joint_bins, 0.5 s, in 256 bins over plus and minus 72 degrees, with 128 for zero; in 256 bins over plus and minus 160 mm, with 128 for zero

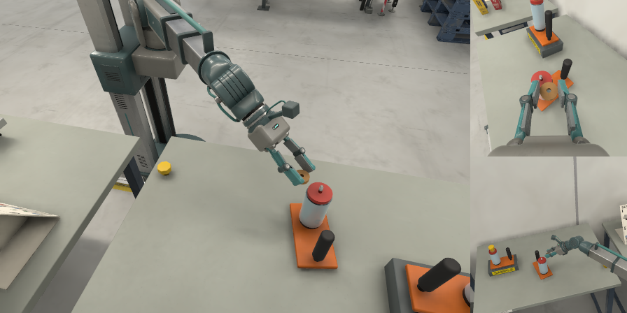R joints 52 96 120 130 29 -46 144, 651 -645 182, 73 -38 -56, -46 -89 1, 33. Torso joints 599. Camera 603 -1052 644, -16 66 -73, 97 22 0

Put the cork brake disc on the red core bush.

127 128 128 128 127 129 130 64 128
